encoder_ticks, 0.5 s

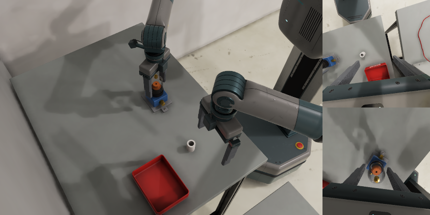R joints 94 17 -94 72 -86 88 -65, 713 -80 90, -1 0 -100, -87 -50 1, 82. L joints 101 38 -87 81 -83 101 -137, 687 279 212, 0 0 -100, 0 100 0, 128. Torso joints 682. Camera 1019 608 1041, -24 -51 -82, -90 44 0
3113,2245,975,2870,1073,3051,1309,82,3195,2486,1061,2968,1101,3197,493,128,682

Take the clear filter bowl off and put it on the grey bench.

3113,2248,975,2877,1069,3047,1313,50,3195,2486,1061,2967,1101,3197,492,128,682
